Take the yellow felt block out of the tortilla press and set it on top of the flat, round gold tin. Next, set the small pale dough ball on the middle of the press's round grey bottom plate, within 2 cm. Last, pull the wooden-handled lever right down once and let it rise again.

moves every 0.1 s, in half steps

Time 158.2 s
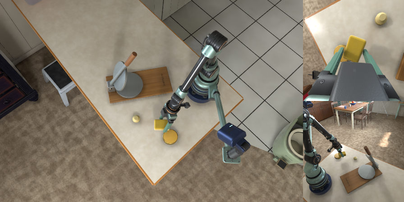C568 R526828349479595477474517595063

R572502445500472500500
R555502456500478500500
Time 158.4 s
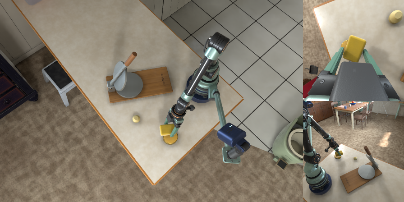C568 R535828342482595474461518591063

R533500473
R514500488
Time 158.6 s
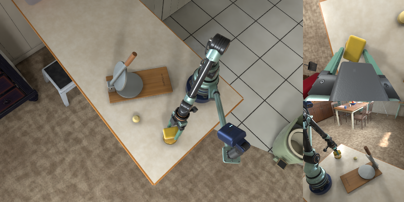C568 R538828339484595473457518588063

R505500497500500500500
hold
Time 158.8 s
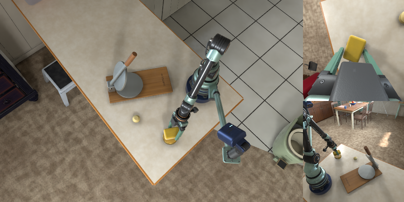C568 R539828338484595473457518588063

R500502500
R498514497
